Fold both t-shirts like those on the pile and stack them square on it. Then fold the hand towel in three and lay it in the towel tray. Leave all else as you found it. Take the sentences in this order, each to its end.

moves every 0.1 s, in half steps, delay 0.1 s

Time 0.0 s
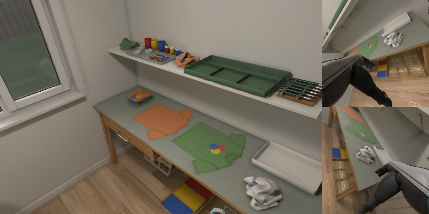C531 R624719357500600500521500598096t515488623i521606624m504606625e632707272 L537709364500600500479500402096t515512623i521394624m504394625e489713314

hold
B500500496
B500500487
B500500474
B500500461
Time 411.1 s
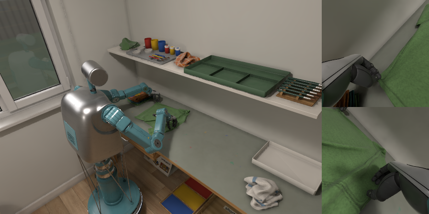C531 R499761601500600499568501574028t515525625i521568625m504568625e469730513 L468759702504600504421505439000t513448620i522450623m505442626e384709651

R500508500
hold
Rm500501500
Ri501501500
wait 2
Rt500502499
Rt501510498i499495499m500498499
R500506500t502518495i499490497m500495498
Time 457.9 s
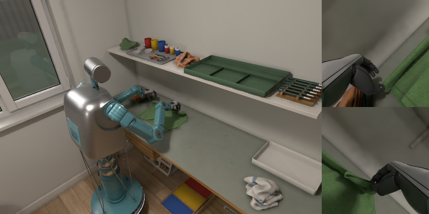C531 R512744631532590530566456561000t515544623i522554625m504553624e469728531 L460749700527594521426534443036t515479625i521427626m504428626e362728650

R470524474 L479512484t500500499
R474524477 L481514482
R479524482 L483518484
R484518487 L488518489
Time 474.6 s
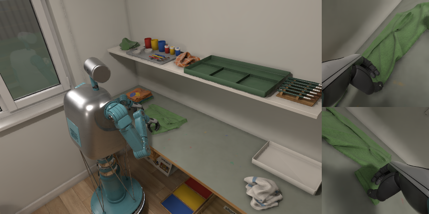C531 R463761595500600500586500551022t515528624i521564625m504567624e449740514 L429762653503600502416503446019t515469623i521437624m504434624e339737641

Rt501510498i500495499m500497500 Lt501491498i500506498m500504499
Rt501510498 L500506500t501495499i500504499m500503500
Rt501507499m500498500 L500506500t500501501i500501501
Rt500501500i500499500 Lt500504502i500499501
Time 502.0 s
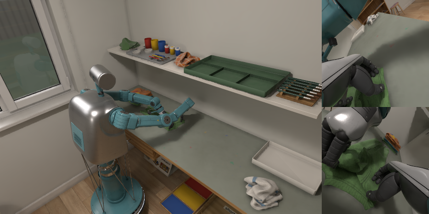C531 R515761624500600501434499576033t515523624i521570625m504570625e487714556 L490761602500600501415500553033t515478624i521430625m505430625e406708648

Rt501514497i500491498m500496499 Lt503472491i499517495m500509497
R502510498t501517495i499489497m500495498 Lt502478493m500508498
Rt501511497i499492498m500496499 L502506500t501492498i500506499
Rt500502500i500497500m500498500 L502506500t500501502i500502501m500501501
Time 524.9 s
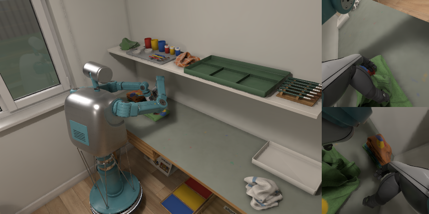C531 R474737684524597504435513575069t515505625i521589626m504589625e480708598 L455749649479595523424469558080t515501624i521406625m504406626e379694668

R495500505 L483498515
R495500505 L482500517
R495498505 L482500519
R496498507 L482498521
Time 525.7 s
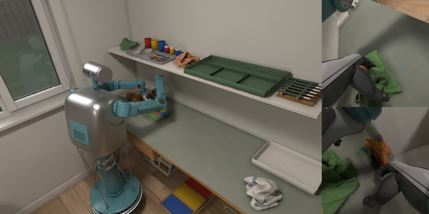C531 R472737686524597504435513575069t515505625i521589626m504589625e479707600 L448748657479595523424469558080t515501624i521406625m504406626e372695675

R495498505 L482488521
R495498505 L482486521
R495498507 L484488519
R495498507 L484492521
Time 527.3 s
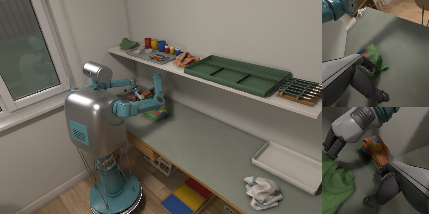C531 R468736691524597504435513575069t515505625i521589626m504589625e475706604 L432748673488598513422483560080t515501624i521406625m504406626e350699687

hold
L500500500e498512498
Le502536490
Le505554483
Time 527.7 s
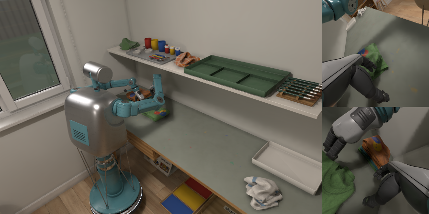C531 R468736690524597504435513575069t515505625i521589626m504589625e475706604 L432748673488598513422483560080t515501624i521406625m504406626e350700687

Le509558475
Le512558472
Le514556468
Le517554465
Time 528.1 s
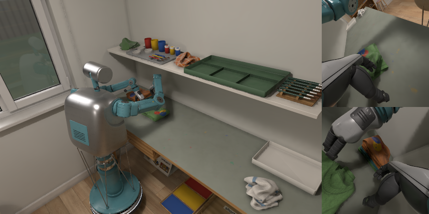C531 R468736690524597504435513575069t515505625i521589626m504589625e476706604 L432748673488598513422483560080t515501624i521406625m504406626e352711682

Le520548461
Le525546458
Le519534465
L500500500500500500500
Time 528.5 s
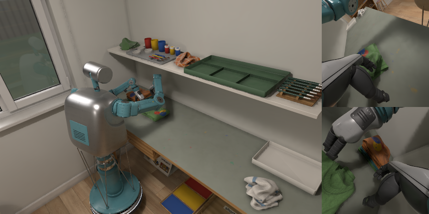C531 R468736690524597504435513575069t515505625i521589626m504589625e476706604 L432748673488599512422483560080t515501624i521406625m504406626e356722674

hold
L500500500
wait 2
R500502500 L499492496500492498500t500499500m500501500e493498507
R498504498 L500486492501482496500t500498500i500501500m500502500e483494513
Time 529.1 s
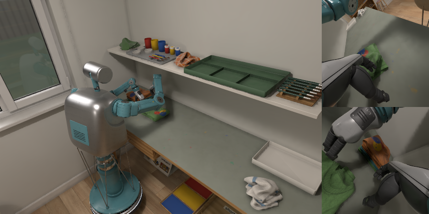C531 R468736691524597504435513575069t515505625i521589626m504589625e476706604 L432748673488599513422483560080t515501624i521406625m504406626e357724672

R496506497498500502500t500504500i500498500m500498500 L498478487501474494500t500495501i500503501m500501500e478492518
R494506497t500501500 L497472485499468494500t500498500i500502500m500502500e476490520
R494506499497502504500t500504500i500497500 L495472485499466494500t500496500i500502500e476490520
R496506499497502504500t501509500i500494500m500496500 L496476487499466494500t501488500i499507500m500504500e478490516
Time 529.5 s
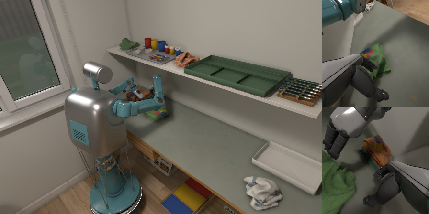C531 R468737690523597503435513575066t515507625i521588626m504588625e475706604 L432744671490599512413485548075t515498625i521408626m504407626e353722676

R498506498t500501500i500499500m500499500 L499480485499466494500t500499500i500501500m500503500e486498508
R498506498498500502500t500505500i500496500m500497500 L503486484499464494500t500493500i500505500m500504500e492506498
R496506497498500502500t500496500i500502500m500501500 L503492484500464492500t500504500i500499500m500502500
R496506497497500504500t500498500i500501500m500499500 L503496484500464490500t500501500i500500499m500502500
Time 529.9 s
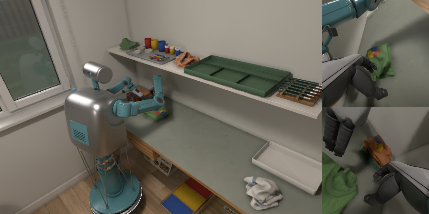C531 R467738689522598501436513576058t515511625i521584626m504585626e475707604 L431739667492599509403490521065t515492625i521412626m504411626e350722677

R497508495 L503500482500464490500i500500499
R497506495498500502500 L506502481500464490500t500499500i500501500m500503500e494506501
R496506497498500502500t500504500i500497500m500499500 L506500481500464488500i500502501m500501500e496502501
R496506497497500504500t500501500i500498500m500499500 L505500483500464488500t500490499i500508500m500504499e502510492
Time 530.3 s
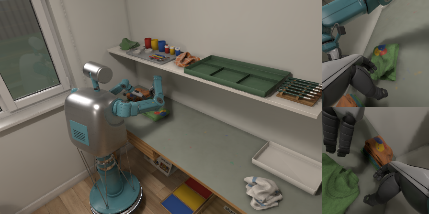C531 R466740689520598500436513575060t515510625i521584626m504584626e475708604 L432739664497600507400498494064t515492625i521413625m504413626e349725676

R498506498t500504500i500497500m500498500 L508500481500464488500t500498500i500503500m500502500e509512487
R498506498498502502500t500499500i499500500m500499500 L508502481500462490500t500491499i500506499m500505499e511500496
R496508499498502502500t500503500i500497500m500498500 L507500483500462490500t500502500i500499500m500502500e514500492
R496508499497500504500t500499500i500499500m500499500 L508498481500464488500t500501500i500501500m500502500e519504485
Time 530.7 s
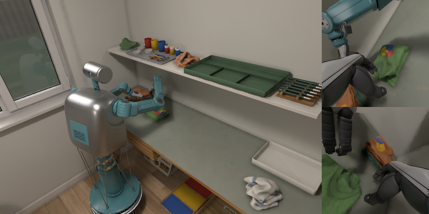C531 R466741688518598498436513575055t515512625i521582626m504583626e475708604 L434739660504600508406506468054t515486625i521419625m504417625e350726675

R496508497497500504500t500503500i500497500m500498500 L508500481500464488500t500502500e524498490
R496508497t500500499i500499500m500499500 L509502483500464490500t500499500i500502500m500502500e528494491
R496508497498500502500m500499500 L511500486502464490500t500495500i500503500m500501500e532498482
R499506496498500502500 L511500486502464490500t500498500i500501500m500502500
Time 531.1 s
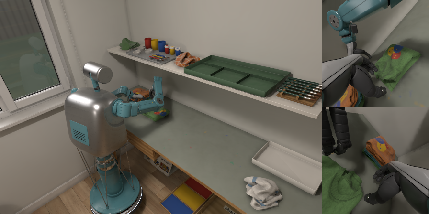C531 R465743688516599496436513575051t515514625i521579626m504581626e474709605 L436739656510599509418513444052t515487624i521420625m504419625e355726673

R497506495497500504500t500501501m500498500 L509504485504466493500t500497500i500502500
R497506495497502504500t500501501m500499500 L511506488505468495500t500501500i500501500m500502500
R496506497t500505500i500497500m500498500 L513510488505468497500e539492479
R496506497498500502500t500502500i500498500m500498500 L512514490505468497500t499500500m500499500e539476489
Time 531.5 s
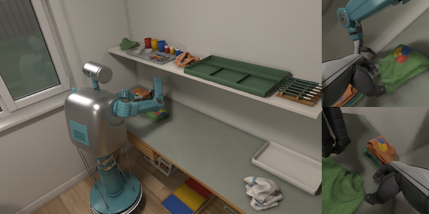C531 R464744687514599494436514575051t515514625i521580626m504580626e474709604 L439739653513598515436520426047t515484624i521422625m504421625e362727666

R496506499498500502500t500505499i500497499m500497499 L516514491505470497500m500501500e542448506
R496506499497500504500t499500500i500499500m500499500 L516514491505472497500m500500501e550402524
L511514496504474499500m500501500e547398521
R500504500i500501500 L506510501504480499500m500501500e533430507
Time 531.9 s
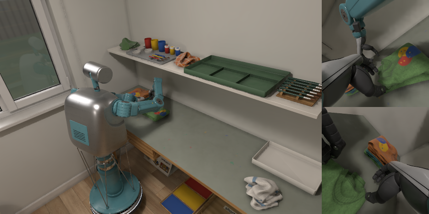C531 R463745686513599493436514575044t516518624i521576625m504577625e473710605 L441742652511597520452523415047t515484624i521422625m504422625e371715667

Rt500499500 L502504500500488498500e516468499
hold
hold
hold
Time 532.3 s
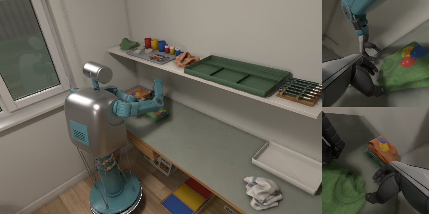C531 R463746686512599492436514575046t515516624i521577625m504578626e473710605 L442744652510597524464526410047t515484624i521422625m504423625e376706668

hold
R500506498498498500500 L500508500
R500512498i500501500 L500516502
R501520496500496502500 L502524502
R499526496500492502500t500499500m500501500 L502528502502502500500
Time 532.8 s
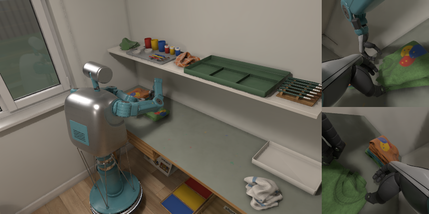C531 R463747686512599492435514575046t515516624i521577625m504578626e473710605 L442745652510597523464525410046t515484624i521422625m504423625e375707668

R499526494498492500500 L502532500
R497524495498492500500i500501500 L504534503
R497526495500492500500 L504534503
R495528495500492502500t500499500m500501500 L504534501
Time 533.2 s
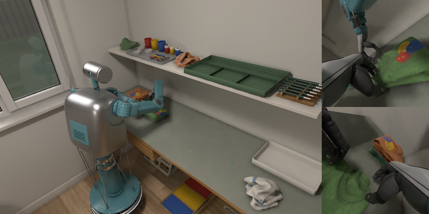C531 R463752685512599491431515571048t515515624i521578625m504579626e472712604 L443751652510597524463526411046t515484624i521422625m504423625e374710667

R497522495498494502500 L502528502e493524493
R498514498498496500500 L502520502e491524494
R500508500500498500500 L500510502e494516497
R500504500
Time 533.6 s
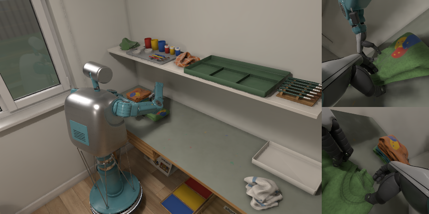C531 R462757684512599491428515567049t515515624i521579625m504579626e471714604 L443758653510597524463526411046t515484624i521422625m504423625e373714666

hold
hold
R500504500 L500506500
R500514500 L500516502
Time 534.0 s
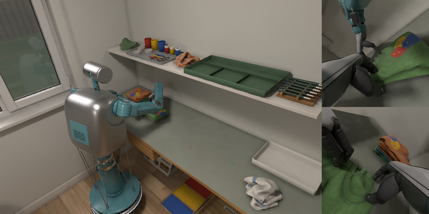C531 R462757684512599491427515567049t515515624i521579625m504579626e471714604 L443758653510597524463526411046t515484624i521422625m504423625e373715666

R500520498 L500518502
R500516498 L502512502
R502510500 L502510502t501500500
R502510500
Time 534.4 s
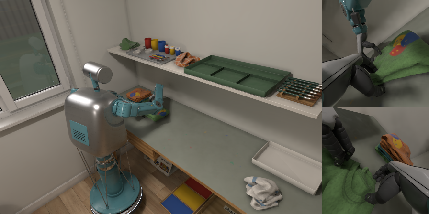C531 R462760684512599492427514567049t515515624i521579625m504580626e471715604 L443760653510597524463526411046t514483624i521422625m504423625e373716665

L500508502i500501500
R502510498
Rt501500500 Lt502501500
Ri500501501
L502506502
hold
Ri500502500 Lt503502501
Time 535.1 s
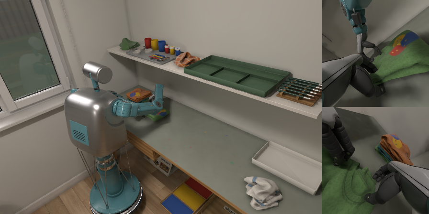C531 R462761684511599492427513567049t515514624i521578626m504579625e471715604 L443760653510597524463526411045t514483624i521423625m504423625e373716665

Rt500503500i500499500m500497500 Lt502499501i500503500m500503500
R505510497t500509499i500494499m500497499 L502506502504500499500t501497500m500501500
Rt501519497i500487498m500494498 L502508502509500498500t502487498i500508499m500504499
R507508495t503532491i499477495m500489497 L503508505513500496500t503474494i500516497m500508498
Rt504537486i499474492m500485496 L503504505513500494500t503471492i500518495m500511497
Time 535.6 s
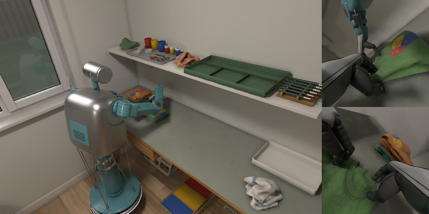C531 R463761684511599492427514567030t515526623i521569624m504574624e471716604 L443760653511596527463529412033t515476623i521429625m504426625e373716665

R502504498i500481494m500487497 L502500502t503470488i499521493m500513497
R500504498t502516494m500491499 L502502502t502477489i499518493m500512497
R503504496t502512495i500486496 L503504505t502482492i499518494
R505506497t501513496m501495500 L503506505t502481491i500520493m501508498
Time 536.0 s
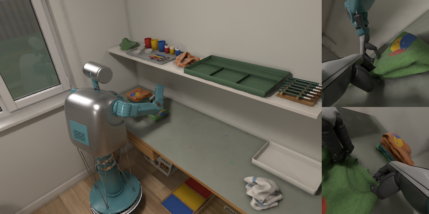C531 R463762683512599492427514567002t517543619i522560623m504561622e471716603 L444761654513594531464534413003t517457619i520438623m504439622e373717665

R505508495t501511496i499486496 L503506505t502481491
Rt501515495i498484495m500494499 L503506507t503478489i499522491m500509497
R507510493t502517493i498482494m500493498 Lm500509497
Rt502521490i499479492m500491497 L503504505t502476488i496522491m500510497
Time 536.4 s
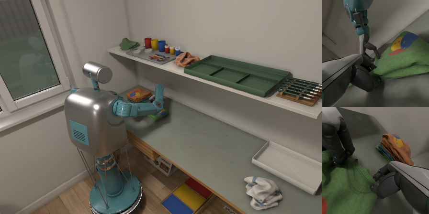C531 R463761683512599492427514567002t517543620i521560624m504560623e471716603 L444761655513594532464534413002t518457620i524440624m504440623e373717665

R509510494t503525486i499475489m501489496 L505506505t502474486i495523490m501511496
Rt503527485 L505506505t502472485i495524489m501512495
R507510493t504528485i495476489m500489496 L503506507i498526488
Ri496475488
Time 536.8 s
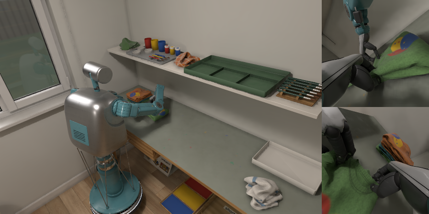C531 R464761682511599492427514567000t516544620i523558625m505557623e472716602 L445761655513594531464534413001t517457620i519440624m505442624e373717665

R509510496t505528484i497473487m500488495 Lm500512495
Rt505529484 Lt504471485
R507510497i497472486m501488494 L501506506i500527488
Rt505529483 Lt504471484m500512494
Rt505530483i497471486m502488494 Lt504470483i499528487m500513494
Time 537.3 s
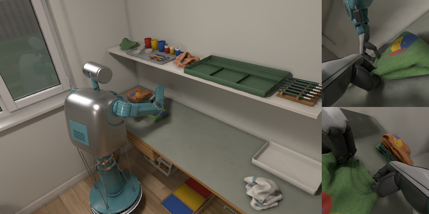C531 R464761682511599492427514567000t515545621i522559625m503556624e472716602 L445761656514594531463534413001t517457621i520440625m504442625e373717665

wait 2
Rt505530482m501487494 Li497528486
Lt503469482
hold
R505508497t505531482 L502506502
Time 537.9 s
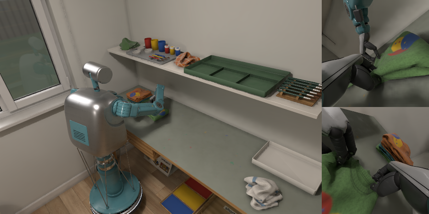C531 R464761682511599492427514567000t515545621i522558626m505556625e472716602 L445761656513594532464534413001t518457621i522440625m503443625e373717665

R505502495 L504500503
R507492495498502498500 L504492501e499506496
R507478493500504498500i496470485m500486493 L502482500500500502500e494510497
R505464493500504498500 L500472500m502513493
R504458491502504498500 L500466498498502500500i498529486
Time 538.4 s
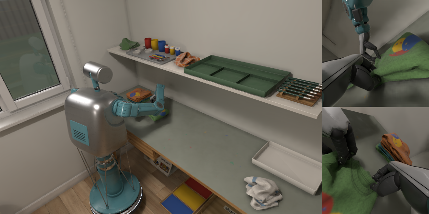C531 R465759681512599492428515568000t515545622i523558626m505556625e474716601 L446759656513594531463534413001t517457621i522440625m503443625e373718664

R504458493502504498500t505532481 L500466498
R503466494500502498500 L498472500500500502500
R503474496500502498500 L498480500500500502500
R500486498 L500488500t503468482
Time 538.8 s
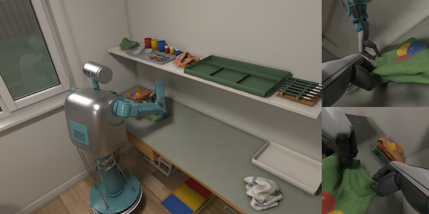C531 R466751680514599493430515570000t515544622i523558626m505556625e476714599 L445753656513594530462533413001t517458621i521440626m505443625e373716666

hold
hold
hold
hold
R503488496505502505500 L500492500500502500500
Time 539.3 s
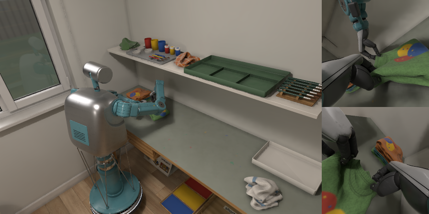C531 R466749679514599493431515571000t515544622i523558626m505556625e477713599 L445751656512595530462532413001t517457622i520440626m505443625e373715666

R507474493510506510500 L500482500500504500500
R510462490515510515500 L500472500500504498500
R510456490521510518500 L498464500500506498500
R513452488522512521500 L498460502500508500500
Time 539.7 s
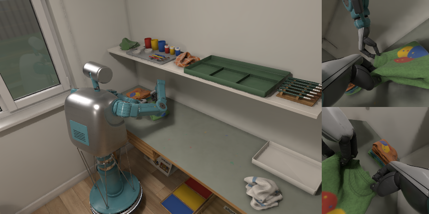C531 R467745679509600497433508573000t515544622i523558626m505556625e479715595 L445748656513595530461533414001t517457622i520440626m505443625e373714667

R511452488522512521500 L500460502502508500500
R510452490522512521500 L500460500502508498500e501472515
R508454489523512519500 L498460498500508498500e501462516
R504454491517516516500 L498460502500510500500e496454522
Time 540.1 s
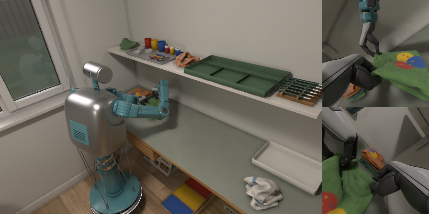C531 R468735677495599514439486578000t515545622i523558626m505556625e483718587 L445740656515594530456534417001t518457622i520440626m505443625e373709670

R502454492514520513500 L496458507502514500500e489458526
R500454492510522510500 L491456515502516498500e477468532
R500458490509522508500 L486454520502518498500
R498456491509522506500 L483452523502518498500
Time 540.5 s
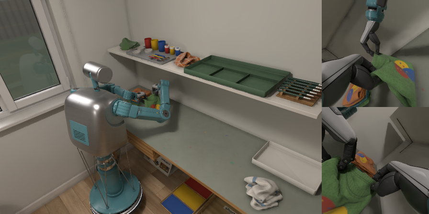C531 R469725675487595527452470583000t515545621i523558626m505556625e485720581 L445731657519594529449535421001t518457622i520440626m505443625e370701675

R497458495511524506500 L481454523502518498500
R497460495511524508500 L481458525500516498500
R497464495509522508500 L483460525500516498500
R495464495507522504500 L483466525502516498500
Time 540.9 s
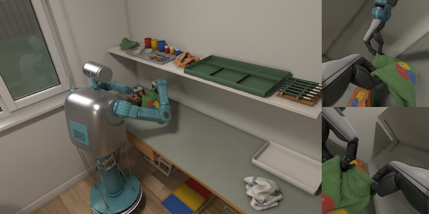C531 R469714674488592537471461587000t515545621i523557626m505556625e486721578 L441720662524593528439537430001t518457622i520440626m505443625e362696682

R494468497506520501500 L484470528502516498500
R492470500506520501500 L486470530502516498500e450480525
R491472504508520502500 L486470532500516498500
R487474506508520502500 L485474534500516498500m500513494e449498519
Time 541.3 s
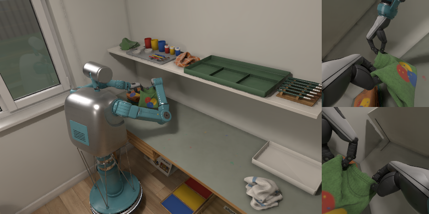C531 R468707674493590543485456589000t514545621i523557626m505556625e486721578 L438713668529592526432539438000t519457622i520440626m505443625e352692688

R486478508506520501500 L487478534502514498500e452504515
R488482508504518499500m500485492 L488484530502512498500i499530485
R491486506504512499500 L489488522500510498500m499513493
R495494503502506500500 L494494511
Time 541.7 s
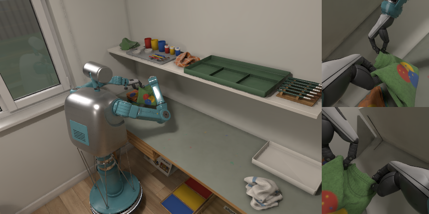C531 R465702675499588548498452588000t514545621i523557626m504556625e484721581 L435709675532592524426540446000t519457622i520440626m506444625e342692691

Ri496471485m503486493 Lt502468481
hold
L500500500
Rt507532481
